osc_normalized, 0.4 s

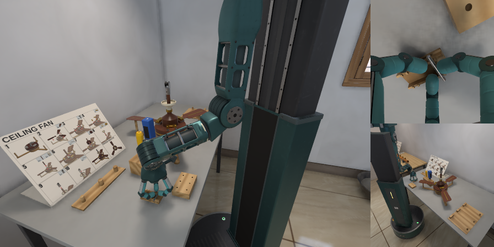R 323 -74 740, 0 0 -100, 16 99 0, 15, tips 0 -16 137, 14 8 136, -14 8 136. Base. Camera 371 418 1249, -30 -86 -41, -94 34 -3

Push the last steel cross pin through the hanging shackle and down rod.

[-0.002, 0.001, -0.016, 0.000, 0.000, 0.000, 0.85, 0.000, 0.025, 0.000, -0.022, -0.009, -0.003, 0.016, -0.013, -0.001, 0.000, 0.000, 0.000]
